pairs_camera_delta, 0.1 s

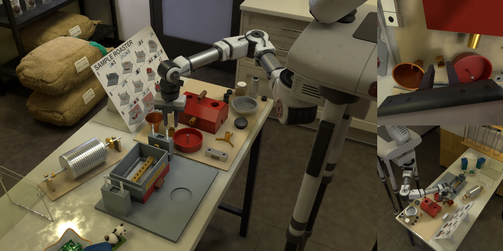R -67 -9 1438, 0 79 62, 98 11 -14, 28. Base. Camera 947, 0 -79 -62

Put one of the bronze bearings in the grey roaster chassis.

position x=+1 y=+14 z=+9 rotation rx=+0.5 ry=+0.4 rz=+0.3 | base forward=+0 left=+0 turn_left=+0.0
